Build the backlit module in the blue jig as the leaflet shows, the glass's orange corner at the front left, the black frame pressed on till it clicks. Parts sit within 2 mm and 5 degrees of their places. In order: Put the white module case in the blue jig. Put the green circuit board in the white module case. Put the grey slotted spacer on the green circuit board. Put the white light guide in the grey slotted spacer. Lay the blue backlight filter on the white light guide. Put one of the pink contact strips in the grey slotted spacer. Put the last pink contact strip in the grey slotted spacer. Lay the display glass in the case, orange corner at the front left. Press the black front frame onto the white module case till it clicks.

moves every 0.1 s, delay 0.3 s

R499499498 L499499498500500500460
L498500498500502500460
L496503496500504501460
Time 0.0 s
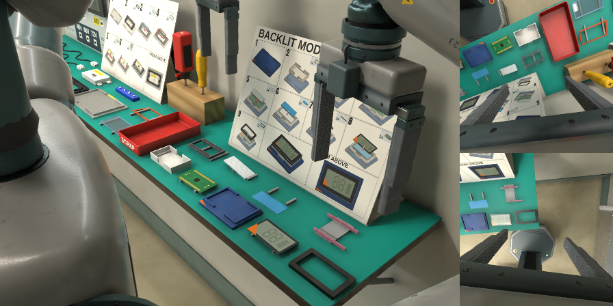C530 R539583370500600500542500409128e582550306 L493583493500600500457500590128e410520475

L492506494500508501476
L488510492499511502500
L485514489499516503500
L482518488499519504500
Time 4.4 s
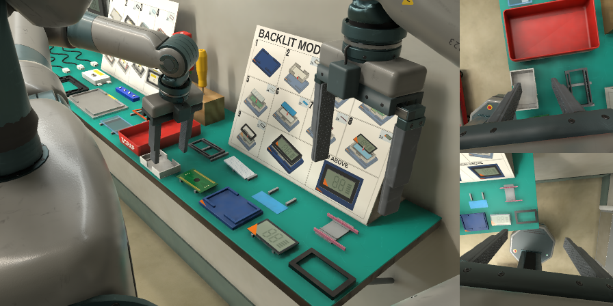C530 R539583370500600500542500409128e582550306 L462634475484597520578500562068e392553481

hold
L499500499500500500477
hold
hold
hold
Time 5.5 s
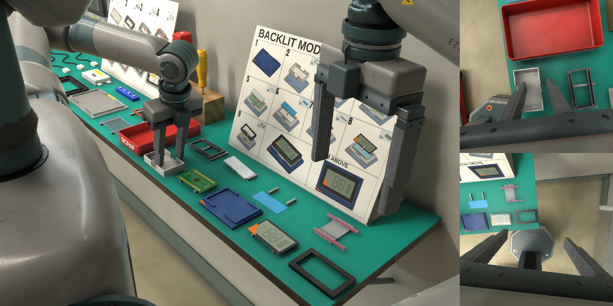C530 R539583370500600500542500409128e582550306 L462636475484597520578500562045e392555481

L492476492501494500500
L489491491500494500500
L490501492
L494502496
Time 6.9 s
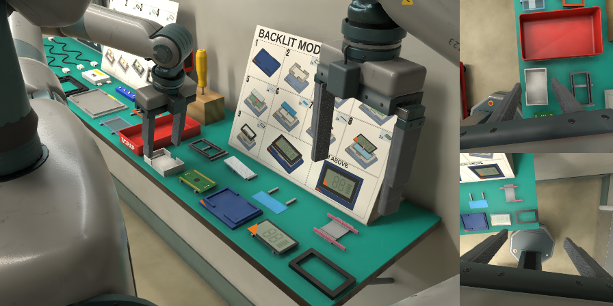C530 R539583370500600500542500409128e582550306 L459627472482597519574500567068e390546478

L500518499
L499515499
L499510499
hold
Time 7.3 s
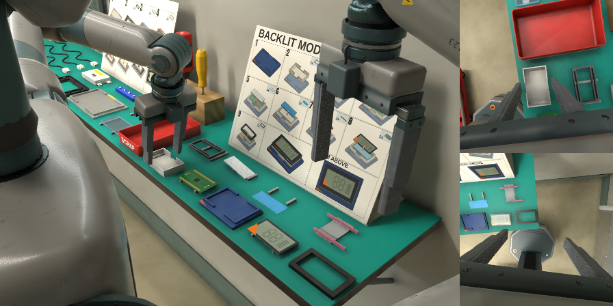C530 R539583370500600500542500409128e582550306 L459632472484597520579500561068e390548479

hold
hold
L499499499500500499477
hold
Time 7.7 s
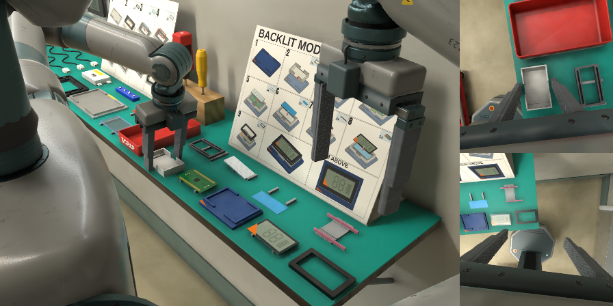C530 R539583370500600500542500409128e582550306 L459636472484597520579500561068e390551480

L499499499
hold
hold
hold
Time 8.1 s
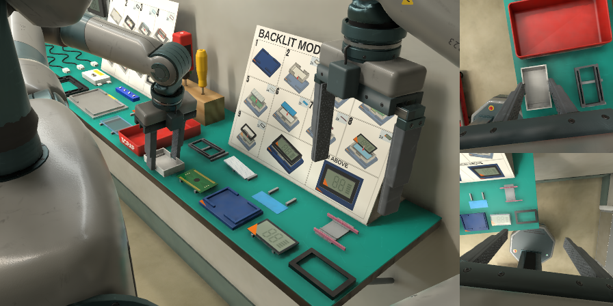C530 R539583370500600500542500409128e582550306 L459636472484597520579500561055e390550479

hold
hold
L500499498
hold
hold
L500499499
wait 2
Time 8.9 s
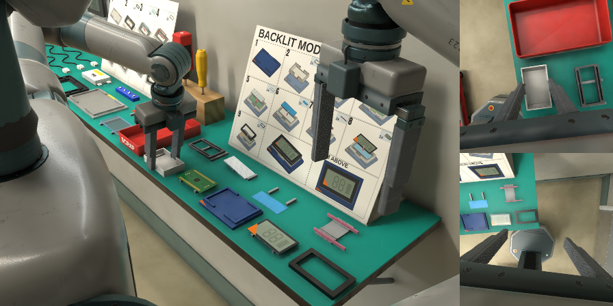C530 R539583370500600500542500409128e582550306 L459636472484597520579500561056e390550479

hold
L499493499
L500486499
L501474497
L504467494
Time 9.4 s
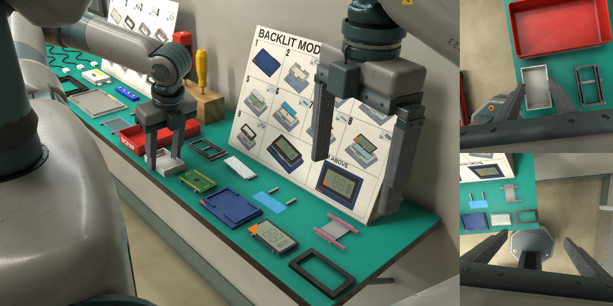C530 R539583370500600500542500409128e582550306 L459636472484597520579500561056e390550479

L508472489500500499500
L512482485
L514492483500500499500e520497507
L515495482500499499500e525475503
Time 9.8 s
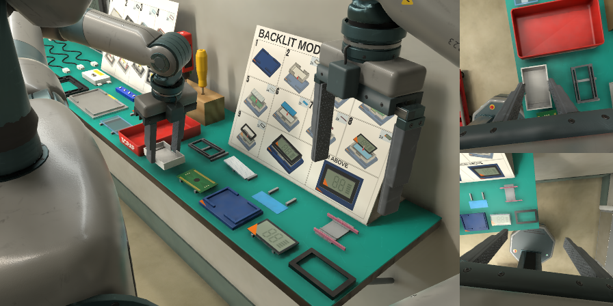C530 R539583370500600500542500409128e582550306 L460628471485597521579500561056e390547479

L515495480e528457498
L520495475500500498500e536451496
L527496468500500497500
L535498460
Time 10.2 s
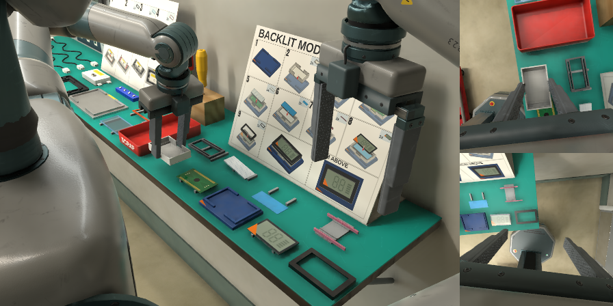C530 R539583371500600500542500409128e582550306 L465625466485597521579499561056e398542480

L541499453499500497500
L546500448499500497500
L548499445498499496500
L547500444498499496500e584472477
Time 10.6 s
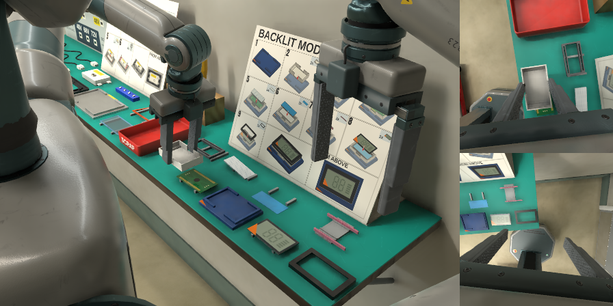C530 R539583370500600500542500409128e582550306 L473624458487597522579497562056e411527479

L542503449e573491484
L535506457499500497500e561504490
L525511470499500497500e544515498
L516513482e530516501
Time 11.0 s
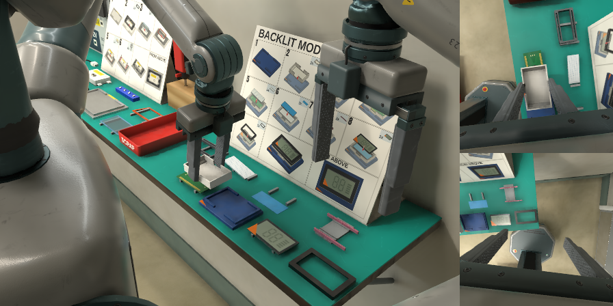C530 R539583370500600500542500409128e582550306 L490624438490597521578495562056e448511470

L507511491
hold
hold
L500499499
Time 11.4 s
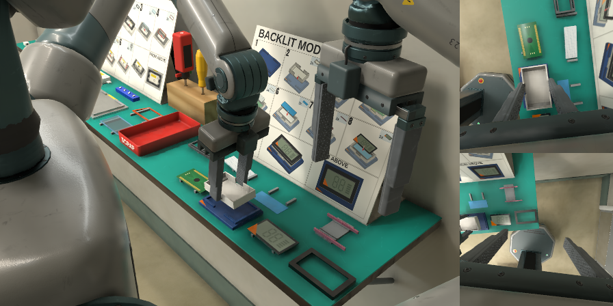C530 R539583370500600500542500409128e582550306 L498627429492597521578493562056e459515470

hold
hold
hold
L499502500500499500500
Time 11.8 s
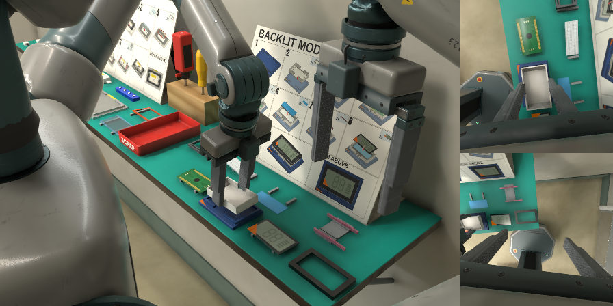C530 R539583370500600500542500409128e582550306 L499629428492598520578493562056e461516470

L499506501
L499508501
L500507501
L499504500
L498501500
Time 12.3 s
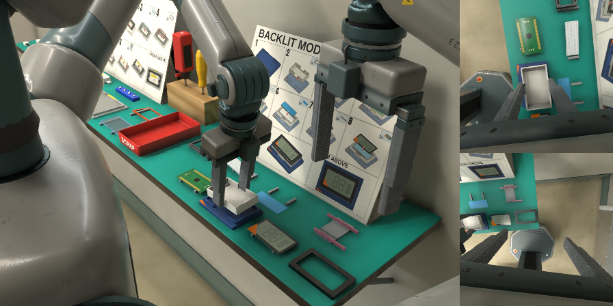C530 R539583370500600500542500409128e582550306 L499630428492598520578493563056e461516470

L498501500503500501500
L499501499505500503500
L499501498
hold
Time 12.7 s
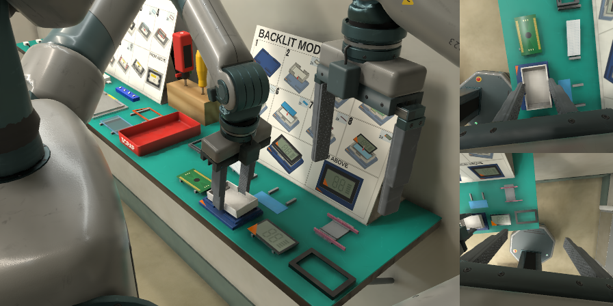C530 R539583370500600500542500409128e582550306 L499632429492598520577493563056e462518471

L498501498498500504500
L498501499496500506500
L499502499496500505500
L500502499
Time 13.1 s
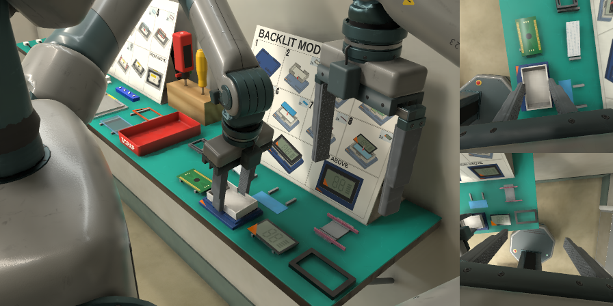C530 R539583370500600500542500409128e582550306 L499633429489596524578493563056e467517468

L500501499
hold
hold
L500499499500500500514
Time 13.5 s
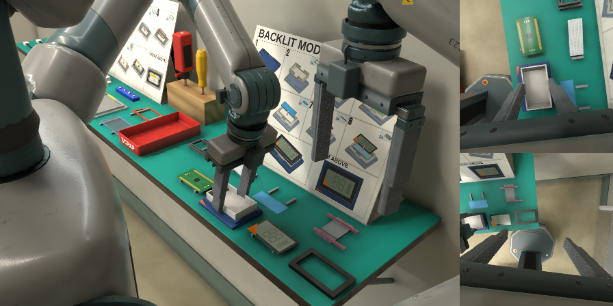C530 R539583370500600500542500409128e582550306 L499634429484597520578499563056e467518469

L500499499500500500508
hold
hold
L499498499
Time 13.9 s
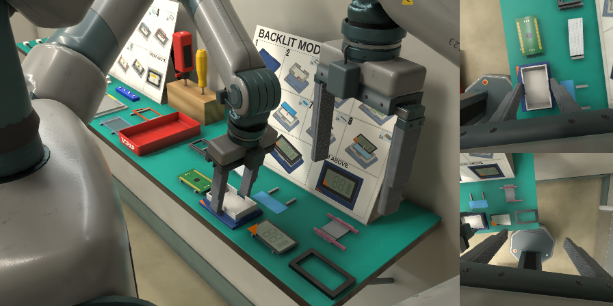C530 R539583370500600500542500409128e582550306 L499634429484597520578499563070e467518469

L499491499
L498484500501500501500e493495500
L494476506503499503500e487499505
L486474515506498505500e482501508
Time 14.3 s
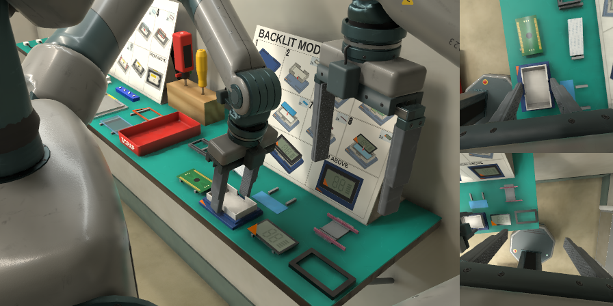C530 R539583370500600500542500409128e582550306 L499633429484597520578500563064e467518469

L475478530508498507500e477503509
L465486541510498509503e474502510
L462493545511498509500e474504510
L464498543511498509496e479506509
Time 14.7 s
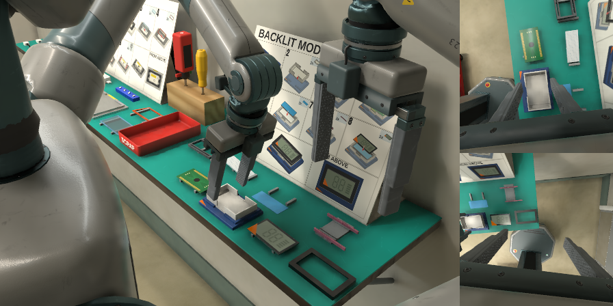C530 R539583370500600500542500409128e582550306 L496626432481595524577500564064e462517470

L471503534509498507500
L479506525507499506500
L487506514
L494503506503500502500
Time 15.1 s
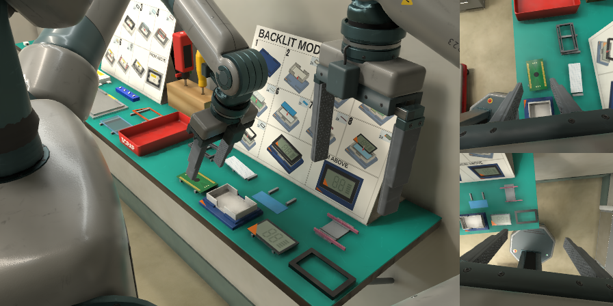C530 R539583370500600500542500409128e582550306 L483624448470589534576500566062e451519474

hold
hold
hold
L499509500
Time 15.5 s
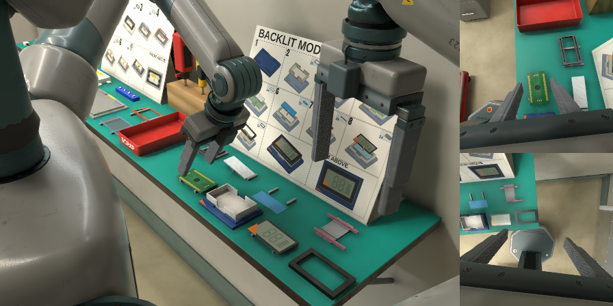C530 R539583370500600500542500409128e582550306 L480626452467587537575500566062e451520475

L498518502
L498521502
L498516501
L499510499
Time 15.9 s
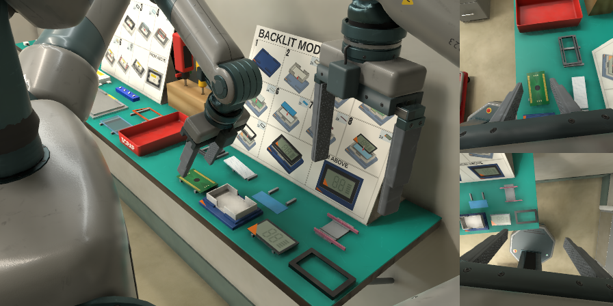C530 R539583370500600500542500409128e582550306 L480629452467587538575500566062e452521475

L499506498
hold
hold
L500500499
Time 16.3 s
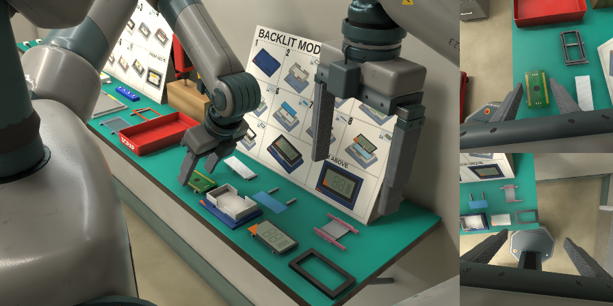C530 R539583370500600500542500409128e582550306 L479633453467587538575500566062e455524476

L500499499500500500478
hold
hold
hold
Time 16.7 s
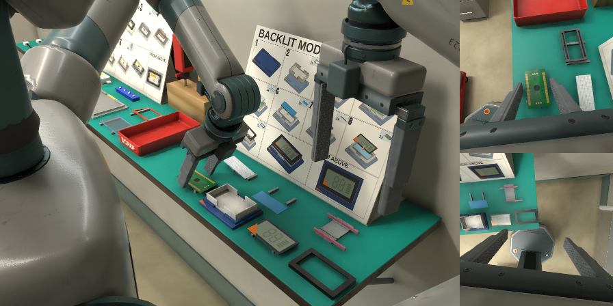C530 R539583370500600500542500409128e582550306 L479634453467587538575500566062e455524476

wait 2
L499494499
L500487498
L501478496e493490497
L504472492500500502500
L513474481500501503500
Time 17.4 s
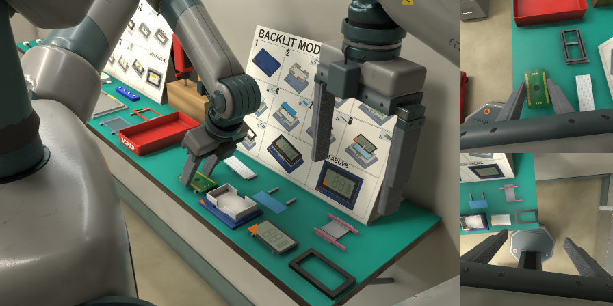C530 R539583370500600500542500409128e582550306 L480634453467587538575500566049e455524476

L524480468500501504500e544483477
L533488458500502505500e559497477
L536495453500502505500e564505477
L533500456499502504500e557516482
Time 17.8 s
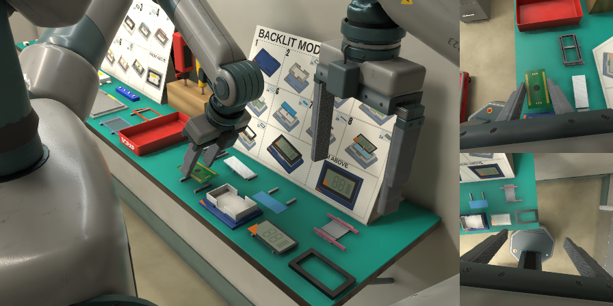C530 R539583370500600500542500409128e582550306 L481626451466586537575501566049e454519474

L527503462499502503500e547526490
L518507472499501502500e534534499
L511510482e523535504
L506508491e513524504
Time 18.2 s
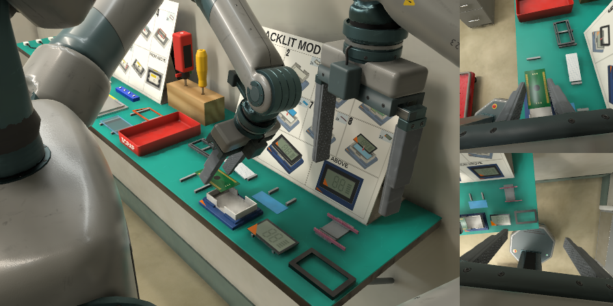C530 R539583370500600500542500409128e582550306 L493623437462584539577505564049e475519466

R499499499
L500501498
hold
hold
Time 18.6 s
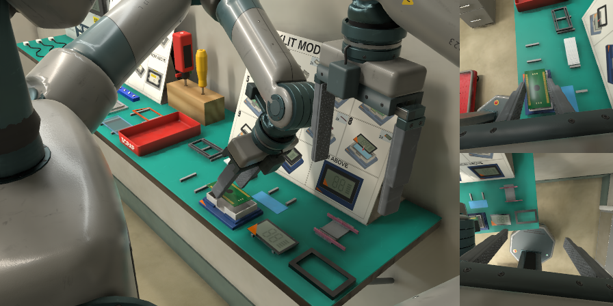C530 R539583370500600500542500409128e582550306 L498626429461584538577507563049e484529466

hold
L499501499500501501500
L499503499
L499505499e504509502
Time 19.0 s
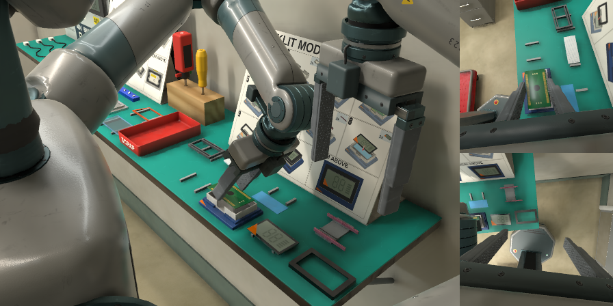C530 R539583370500600500542500409128e582550306 L498627429461584538577507563049e484529466

L500505499e503510503
L500504499e503509502
L500502498e502507502
L500501498498500498500
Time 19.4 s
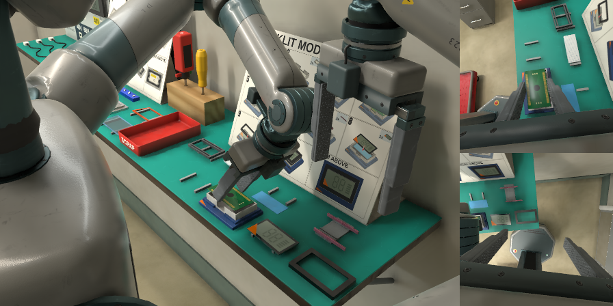C530 R539583370500600500542500409128e582550306 L498628429460583539578508562049e485530466

L500501498496500497500
L500501500496500497500
L500500501498500497500
L501501500502500496500
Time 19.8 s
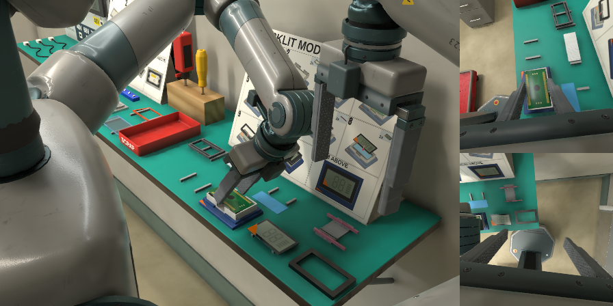C530 R539583370500600500542500409128e582550306 L498629429461584538578508562049e485533467

L500502499505500494500
L500504498505500494500
L499504498
L499503499
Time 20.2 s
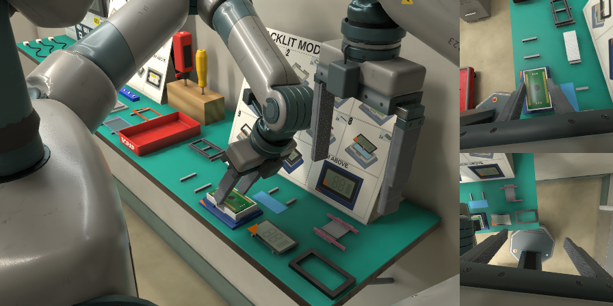C530 R539583370500600500542500409128e582550306 L498630429465586536578506562049e482533469

hold
L499500499
hold
hold
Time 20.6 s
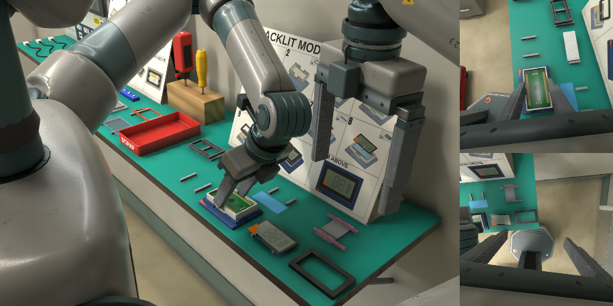C530 R539583370500600500542500409128e582550306 L498631429469586539578500562049e484533468

L499499499500500500514
L500499499500500500508
hold
hold
L499495499
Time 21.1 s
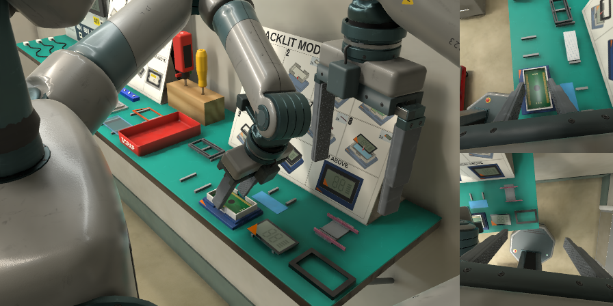C530 R539583370500600500542500409128e582550306 L498631429469586539578500562063e484533468

L499488499e496496501
L497482504e487492505
L495478514499500499500e473492511
L492481529499499499500e459488516
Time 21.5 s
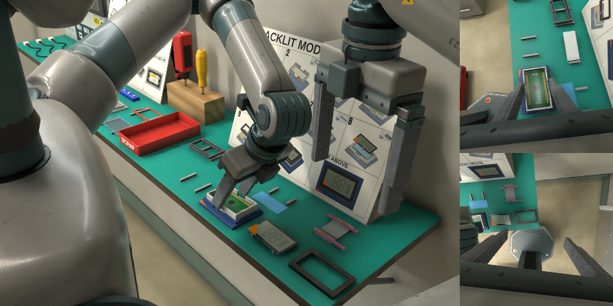C530 R539583370500600500542500409128e582550306 L498631429468586539578500562057e484533468

L488487544499499499500e447489521
L486493554499498499505e440496524
L485497558498498498500e438496520
L485499559
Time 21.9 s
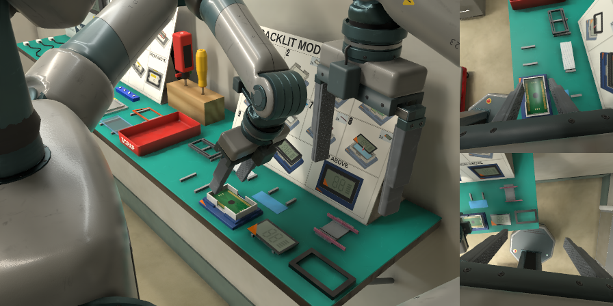C530 R539583370500600500542500409128e582550306 L497625435469587538578500563057e476529471

L485499560499499498500
L484499560499499498500
L484499561499499498500
L485500558499499499500e449525513
